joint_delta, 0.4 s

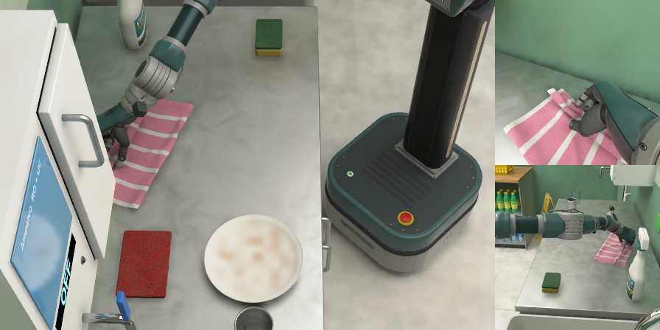R joints 83 27 -105 46 -123 38 -83, 822 -241 880, 36 29 -89, 70 -71 5, 18, tips 15 25 125, 14 73 126, 7 44 74, -10 40 66, -21 39 59. Torso joints 679. Camera 1262 746 2352, -37 -43 -83, -73 68 -3

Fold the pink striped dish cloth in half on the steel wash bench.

R504506448571233531716510t500492500i501503499m500500500r500500500l500500500
